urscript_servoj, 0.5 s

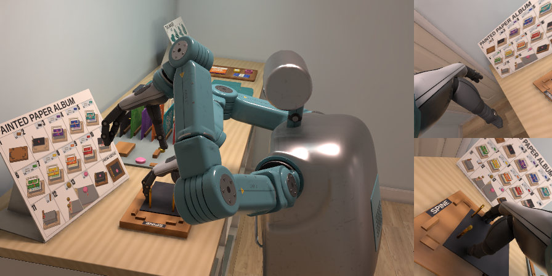R joints 116 -9 -90 103 62 -93 99, 435 140 44, 1 0 -100, 98 22 1, 73, tips 15 4 124, 21 90 126, 4 93 125. L joints 169 74 -92 114 98 -115 53, 391 388 304, 0 0 -100, -95 -31 0, 96, tips 15 12 123, 21 -106 124, 4 -106 125. Torso joints 154. Base. Camera -115 1300 717, 33 -87 -35, -92 -38 9
servoj([2.0244, -0.1511, -1.5691, 1.7981, 1.0802, -1.6171, 1.7312]) # right
rq_move(62) # right
set_thumb([0.015, 0.004, 0.124]) # right
set_index([0.021, 0.090, 0.126]) # right
set_middle([0.004, 0.093, 0.125]) # right
servoj([2.9433, 1.3001, -1.6068, 1.9827, 1.7055, -2.0157, 0.9203]) # left
rq_move(0) # left
set_thumb([0.015, 0.012, 0.123]) # left
set_index([0.021, -0.106, 0.124]) # left
set_middle([0.004, -0.106, 0.125]) # left
set_torso([0.154])
set_base([0.000, 0.000, 0.0000])

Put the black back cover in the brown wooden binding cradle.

servoj([2.0243, -0.1523, -1.5650, 1.7917, 1.0855, -1.6140, 1.7185]) # right
rq_move(40) # right
set_thumb([0.015, 0.000, 0.124]) # right
set_index([0.021, 0.093, 0.126]) # right
set_middle([0.004, 0.097, 0.126]) # right
set_base([0.000, 0.000, 0.0001])
